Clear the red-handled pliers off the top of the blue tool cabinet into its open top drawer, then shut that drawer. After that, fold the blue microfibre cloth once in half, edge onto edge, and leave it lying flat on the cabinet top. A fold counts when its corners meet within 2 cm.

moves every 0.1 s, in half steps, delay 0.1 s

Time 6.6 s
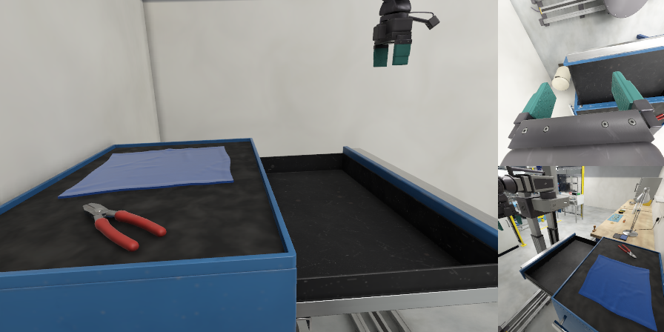C516 R601493464500600500505500400094e610444441

R476500479500504500492
R449500454500508500500
R422500431500510500500
R408500420500512500500
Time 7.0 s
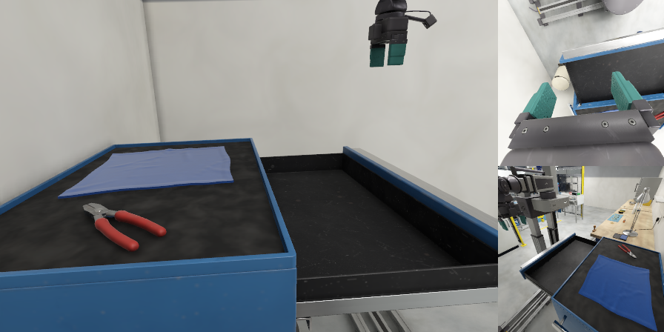C516 R595493458500600500502500400088e607444437

R398500413500514500500
R398500410499514502500
R396500409499514502500
R396500409499514502500
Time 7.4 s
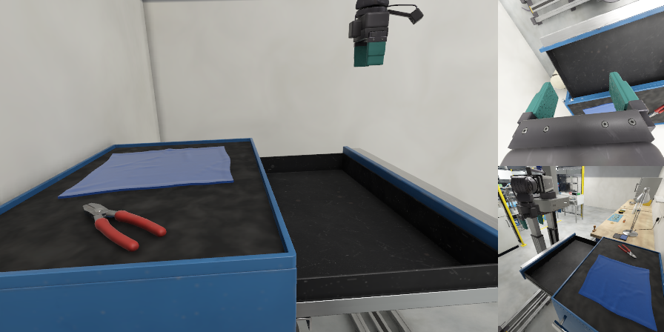C516 R575493441501600501492501400086e592444423

R395500410499514502500
R395500410499514502500
R396500409499516502500
R398500410499514502500
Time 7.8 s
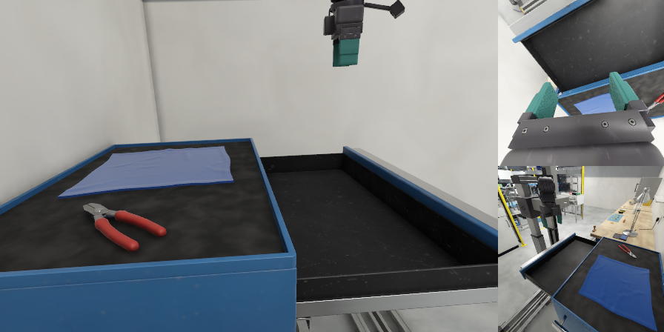C516 R554493423501600501482501402086e576444409

R396500409499514502500
R395500410499514502500
R395500410498514503500
R395500410498514503500
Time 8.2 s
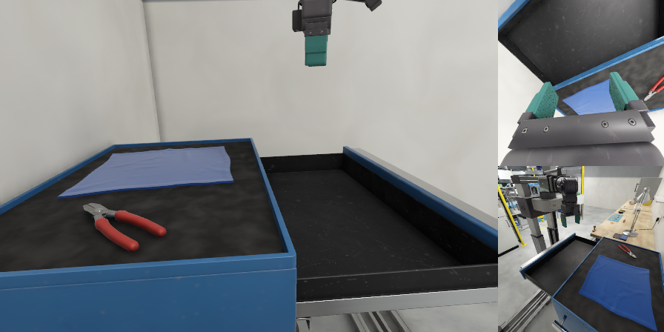C516 R531493402501600501471501404086e554444393

R395500410499514502500
R394500407497516500500
R394500407497514500500
R395500410499514502500
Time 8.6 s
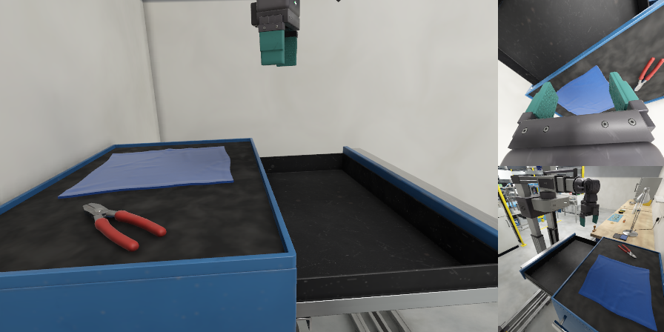C516 R510493384501600500461501408086e534444379

R395500410499514502500
R396500411499514502500
R393500409499514502500
R395500410499514502500
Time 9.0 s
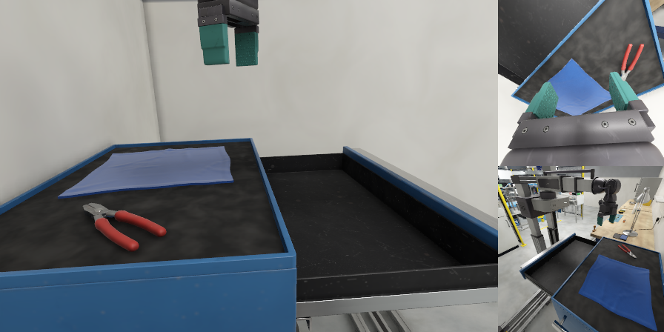C516 R492493369500600501454501411086e519444368

R396500409499514502500
R396500409499516502500
R393500409500516500500
R398500413500514500500
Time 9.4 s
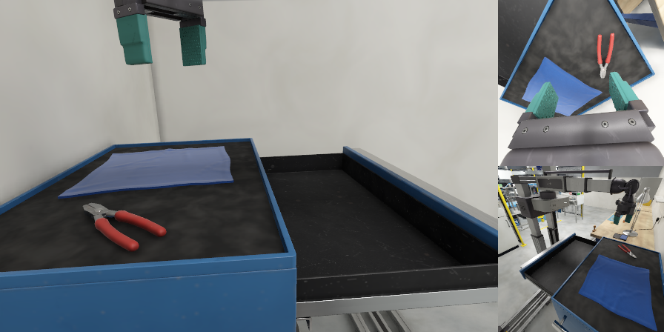C516 R472493351500600500444501417086e499444353

R413500426499510502500
R438500446499508502500
R465500471
R487500490
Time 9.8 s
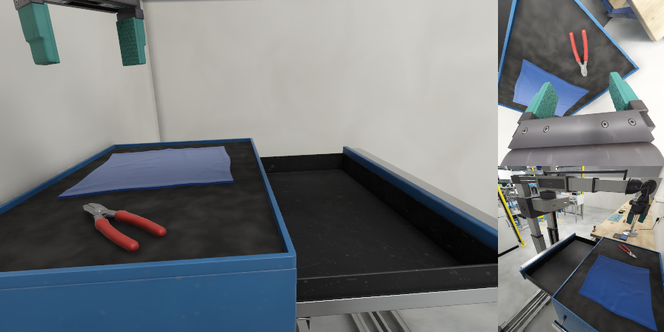C516 R456493337500600501439501421086e482444340

hold
hold
R500502500
R500510500e500510503
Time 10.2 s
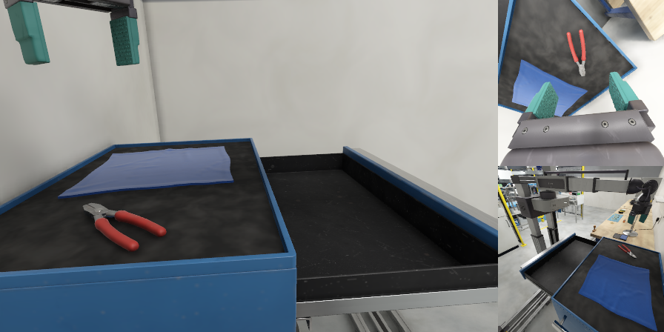C516 R455493337500600500439500421086e480444339

R500522500e499522502
R500536500e499536502
R500548500e499544502
R500558500e499548502
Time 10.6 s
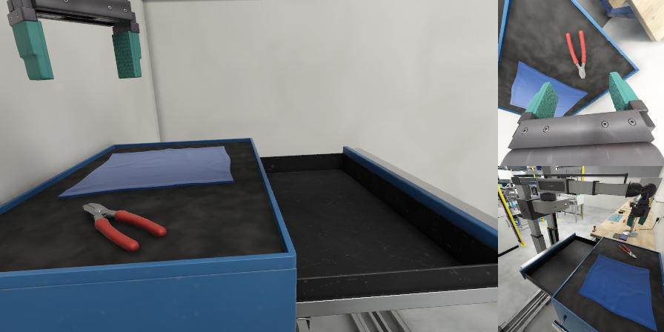C516 R455498337500600500439500421086e480448339

R500564500e499548502
R500560500e499548502
R500562500e499548502
R500560500e499548502
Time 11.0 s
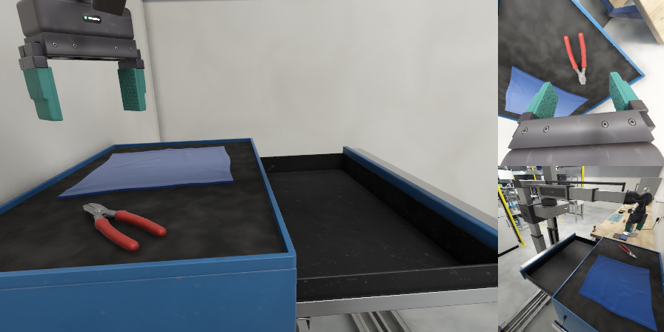C516 R455508337500600500439500421086e480458339

R500562500e499548502
R500562500e500548500
R500560500e500548500
R500562500e500548500
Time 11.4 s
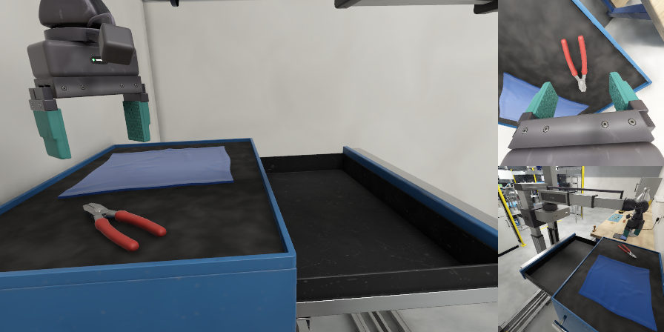C516 R455518337500600500439500421086e480468339

R500562500e499548502
R500560500e499548502
R500560500e499548502
R500562500e500548500
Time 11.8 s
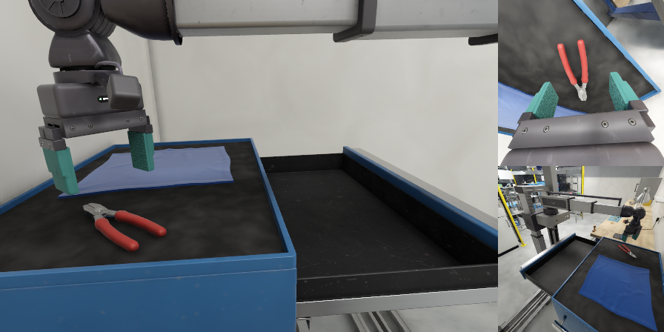C516 R455528337500600500439500421086e480478339

R500558500e500548500
R500552500e500548500
R500538500e500538500
R500520500e499520502
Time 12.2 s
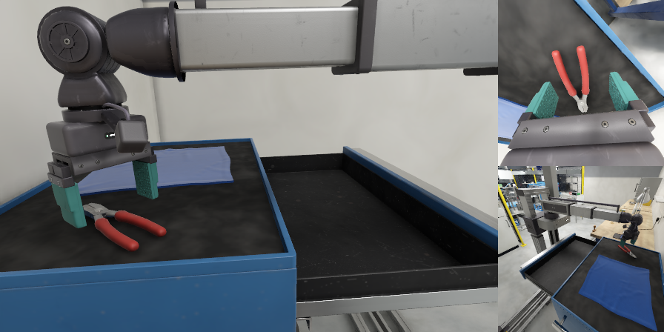C516 R455538337500600500439500421086e480488339

hold
hold
hold
hold
R485500529500504500500
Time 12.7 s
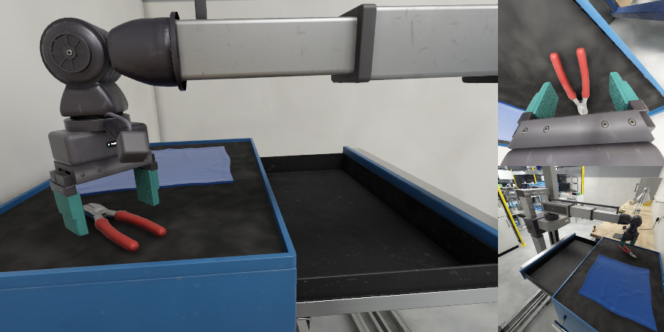C516 R455539337500600500439500421086e480490339

R473500555500508500500
R478500549
R491500518
hold
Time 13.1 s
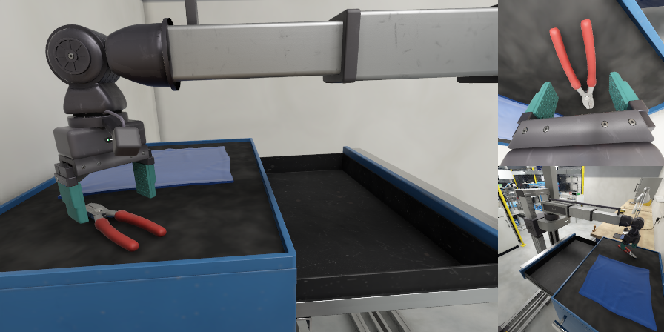C516 R452539345500600500436500423086e477490346

hold
hold
hold
R500502500
hold
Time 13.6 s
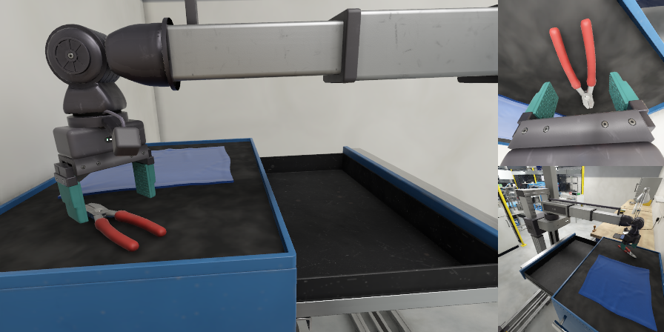C516 R452539344500600500436500423086e477490346

R500504500
R500504500
R500506500
R500508500
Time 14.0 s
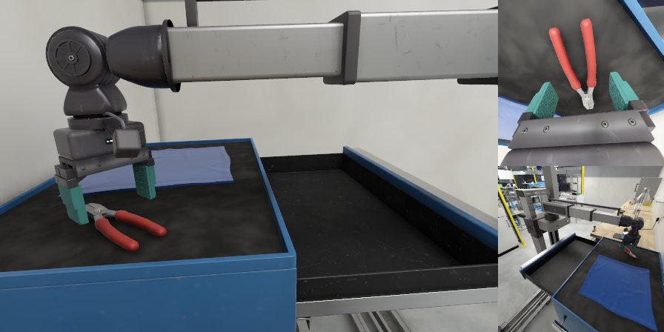C516 R452540344500600500436500423086e477491346

R500508500
R500508500
R500510500
R500510500
